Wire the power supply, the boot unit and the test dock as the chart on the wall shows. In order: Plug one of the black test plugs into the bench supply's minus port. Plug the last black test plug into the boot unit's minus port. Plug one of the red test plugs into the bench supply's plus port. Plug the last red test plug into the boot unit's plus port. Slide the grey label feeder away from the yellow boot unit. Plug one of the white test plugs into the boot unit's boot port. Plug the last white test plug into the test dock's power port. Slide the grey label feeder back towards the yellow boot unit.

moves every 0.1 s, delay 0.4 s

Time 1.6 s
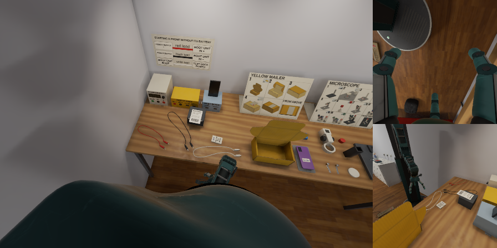C556 R542730295500600500555500584148t500416653i573542653m427542653e522646257 E534556

hold
R500498500501504499500t500506500i495497500m505497500
R500494500504509497500t500512500i490494500m510494500
R502491500505513496500t500511500i490494500m510494500
R504488500506516495500t500509500i491495500m509495500
R506487501506517495500t500506500i491495500m509495500
R507487501505516494500t500505500i491495500m509495500
R507487501505516494500t500505500i491495500m509495500
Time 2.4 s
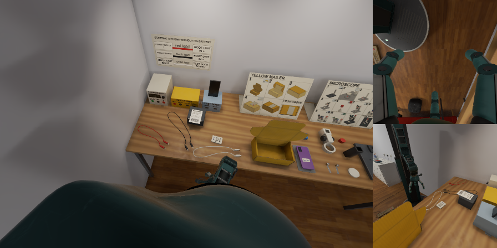C557 R542728295503600503562495578134t500425653i565538653m435538653e520646255 E534556

R508487501505517493500t500507500i491495500m509495500
R508488500504517493500t500508500i491495500m509495500
R508488497503517493500t500508500i490494500m510494500
R508488495503516494500t500508500i490494500m510494500
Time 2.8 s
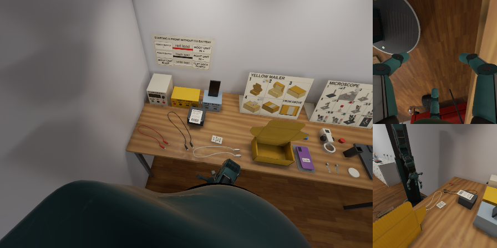C556 R545722296513599510579484559112t500433653i554531653m446531653e517647248 E534556

R507489494503516494500t500508500i490494500m510494500
R507490493502517493500t500508500i489494500m511494500
R507491492501517493500t500509500i489494500m511494500
R506491491501516493500t500512500i489494500m511494500
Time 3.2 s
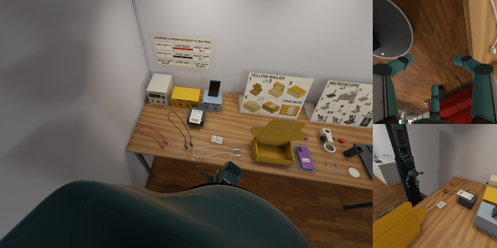C556 R549717295526596510589472536089t500443653i543525653m457525653e513648242 E534556

R506491490501516493500t500512500i495497500m505497500
R505491489500516494500t500513499i495497499m505497499
R505492489500517494500t500513499
R505493488500517494500t500506498i489494497m511494497
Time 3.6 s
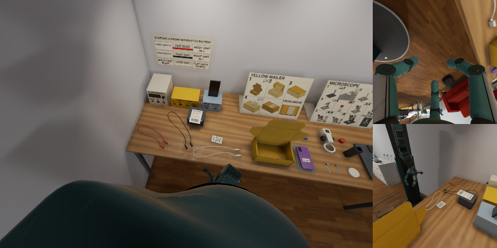C556 R553712292537593504592462512062t500453653i531518653m469518653e510648238 E534556

R504493488499516495500t500501500i498499500m502499500
R504493488499516495500t500501500i499500500m501500500
R503495488498517495500t500510497i492495496m508495496
R503496488498517496500t500501501i502501501m498501501
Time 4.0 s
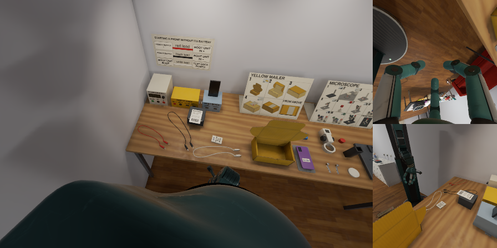C556 R555709287546589494588454488042t500470652i525514652m475514652e507648234 E534556

R503495487498517496500t500500501i499500500m501500500
R504495486498516496500i506504503m494504503
R503496486498516497500
R503496486498517498500i503502501m497502501
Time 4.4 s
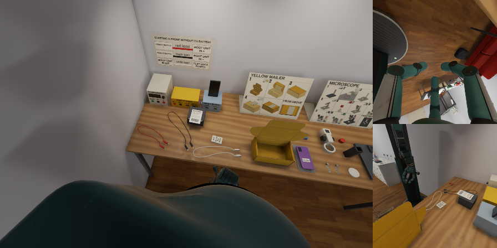C556 R557706281549585480579447468028t500475650i518510650m482510650e506647232 E534556

R503495487498517498500
R503495487498516498500
R502495486498516498500
R502495486498517498500
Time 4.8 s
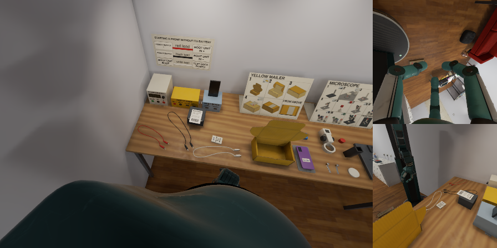C556 R558704274546582465566443451037t500473652i523513653m477513653e506647231 E534556

R502496487499517499500
R502496487499516499500
R503496486498516499500
R503497485499517499500
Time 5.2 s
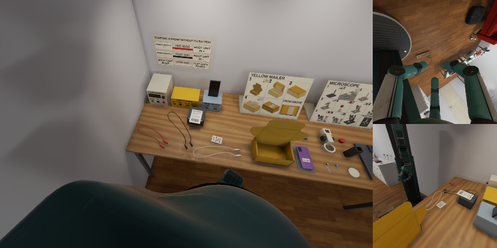C556 R559701268537580452550439438038t500473652i524514653m476514653e505647232 E534556

R503496486499517500500
R503496486499516500500
R503496486500516500500
R502496485500517500500
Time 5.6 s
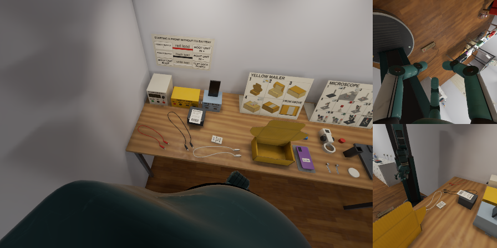C556 R560700261525578443531438428038t500473652i524514653m476514653e506647233 E534556

R502496485500517500500
R502496485500516500500
R503496486500516499500
R502496486500517499500
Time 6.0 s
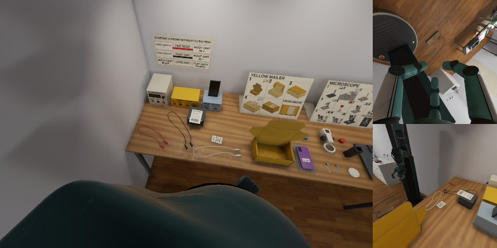C556 R561698255509578438512438423038t500473652i524514653m476514653e506648235 E534556

R502496486500517500500
R502497485501516500500
R502497485501516500500
R502497485500516500500
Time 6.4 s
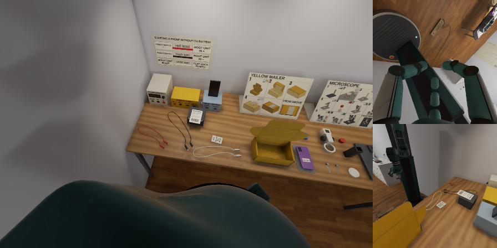C556 R561696248494578438492438422038t500473652i524514653m476514653e506648237 E534556

R502497486500516499500
R502498490500512499500
hold
R500500500500501500500
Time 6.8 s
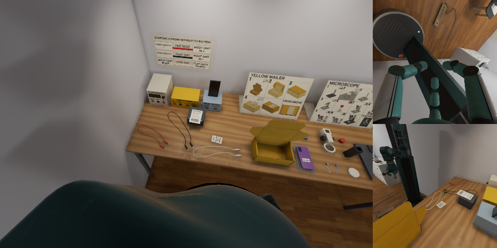C556 R561695242478579443472439426038t500473652i524514653m476514653e508648239 E534556

hold
R500500500
R500500498500502500500
R500499496500505500500
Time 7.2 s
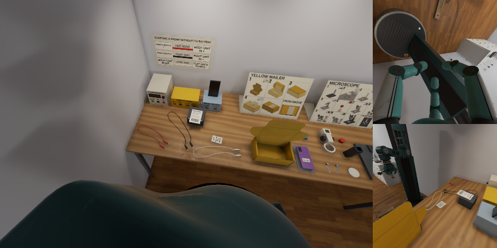C556 R562694239471580447461440430038t500473652i524514653m476514653e509648240 E534556

R501499497500505500500
hold
R500500500500501500500
hold
hold
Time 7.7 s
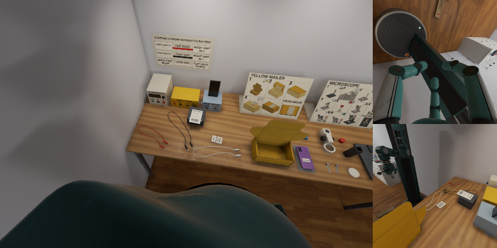C556 R562694238469580448459440432038t500473652i524514653m476514653e509648240 E534556

B502500503
B506500512
B511500525
B517501538
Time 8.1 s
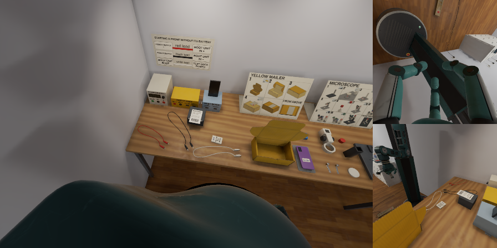C556 R562694238467580449457440433038t500473652i524514653m476514653e510648240 E534556

B522501549
B526501557
R500500502 B529502564
B532502571
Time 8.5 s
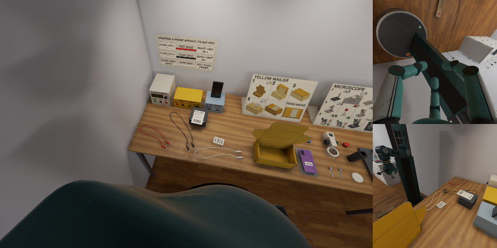C556 R562694238467580450457440432038t500473652i524514653m476514653e510648241 E534556

B534502574
B535502575
B535503575
B533502573
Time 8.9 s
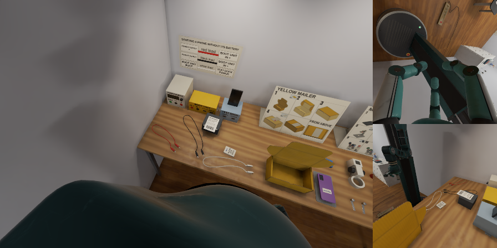C556 R562694238467580449457440433038t500473652i524514653m476514653e509648240 E534556

B531502566
B528502560
R499500499 B524502552
B519501541
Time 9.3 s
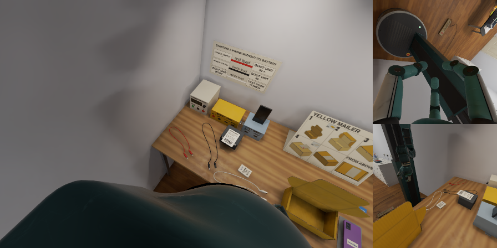C556 R562694238467580449457440433038t500473652i524514653m476514653e509648240 E534556

B514501530
B509501519
B504501509
B507501510
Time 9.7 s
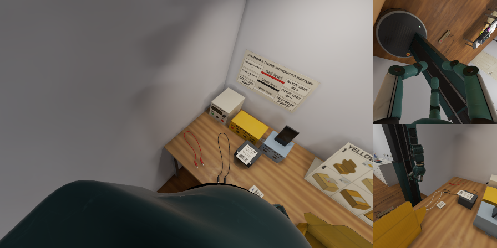C557 R562694237467580449457440433038t500473652i524514653m476514653e509648239 E534556

B517501523
B529502539
B538502550
B545503558
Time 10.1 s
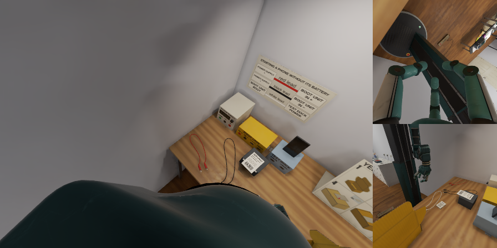C557 R562694237467580449457440433038t500473652i524514653m476514653e509648239 E534556

B549503564
B550503566
B547503563
B542503557
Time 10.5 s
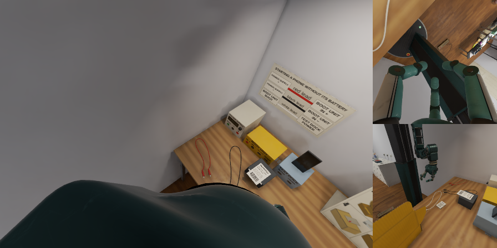C556 R562694238468580450457440432038t500473652i524514653m476514653e510648241 E534556

B535502546
B525501532
B513501517
hold
